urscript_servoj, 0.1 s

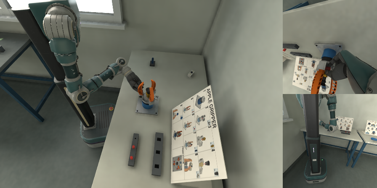R joints -8 14 -34 108 -56 -94 -78, 385 -240 905, 41 -90 16, 26 -5 -97, 2, tips 15 35 125, 16 59 126, 7 45 65, -10 42 58, -22 41 53. Torso joints 814. Base. Camera 268 -828 1653, 12 60 -79, 98 -21 -1
servoj([-0.1436, 0.2488, -0.5858, 1.8785, -0.9771, -1.6406, -1.3526])
rq_move(251)
set_thumb([0.015, 0.035, 0.125])
set_index([0.016, 0.059, 0.126])
set_middle([0.007, 0.045, 0.065])
set_ring([-0.010, 0.042, 0.058])
set_little([-0.022, 0.041, 0.053])
set_torso([0.814])
set_base([0.000, 0.000, 0.0000])

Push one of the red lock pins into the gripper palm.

servoj([-0.1426, 0.2477, -0.5853, 1.8761, -0.9780, -1.6433, -1.3534])
rq_move(254)
set_thumb([0.016, 0.045, 0.122])
set_index([0.017, 0.050, 0.123])
set_little([-0.021, 0.041, 0.053])
set_base([0.000, 0.000, -0.0007])
